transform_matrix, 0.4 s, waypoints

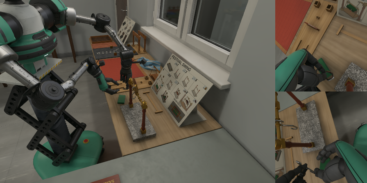R 398 121 138, 64 57 -52, 9 -72 -69, 20, tips 15 29 124, 24 64 125, 7 64 126, -10 40 66, -22 39 60. L 455 164 115, -2 -47 -88, 10 -88 46, 0, tips 15 -39 125, 16 -55 126, 7 -44 68, -10 -41 61, -22 -41 55. Base. Camera 643 -688 697, -12 81 -58, 99 15 1
right matrix: 0.765 0.090 0.637 0.398 -0.391 -0.722 0.571 0.121 0.512 -0.686 -0.517 0.138; gripper: 0.020; thumb: 0.015 0.029 0.124; index: 0.024 0.064 0.125; middle: 0.007 0.064 0.126; ring: -0.010 0.040 0.066; little: -0.022 0.039 0.060
left matrix: 0.994 0.104 -0.024 0.455 0.081 -0.880 -0.468 0.164 -0.069 0.463 -0.884 0.115; gripper: 0.000; thumb: 0.015 -0.039 0.125; index: 0.016 -0.055 0.126; middle: 0.007 -0.044 0.068; ring: -0.010 -0.041 0.061; little: -0.022 -0.041 0.055
base: 0.000 0.000 0.000

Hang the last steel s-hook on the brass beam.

right matrix: 0.774 0.079 0.628 0.411 -0.393 -0.718 0.574 0.136 0.496 -0.691 -0.525 0.127; index: 0.024 0.064 0.126; ring: -0.010 0.041 0.066; little: -0.021 0.039 0.059
left matrix: 0.993 0.117 -0.014 0.458 0.095 -0.869 -0.486 0.158 -0.069 0.481 -0.874 0.117; thumb: 0.016 -0.045 0.123; index: 0.017 -0.049 0.124; middle: 0.006 -0.044 0.068; little: -0.021 -0.040 0.055
